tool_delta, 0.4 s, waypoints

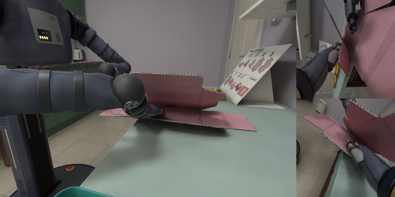R -13 242 435, 7 98 18, 28 -19 94, 29, tips 54 104 74, 27 143 97, 4 154 101, -18 145 97, -40 122 85. L -2 196 657, 50 77 40, -80 23 55, 27, tips 46 -107 74, 27 -143 97, 4 -154 102, -17 -145 97, -40 -123 85. Base. Camera 1011, 0 27 96, 100 -1 0

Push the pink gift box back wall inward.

R502492516510503500484t496501500i500498502m501473522r500499500l500500501 L502499504499500501502t508502500i500499499m500500500r500501501l500500500
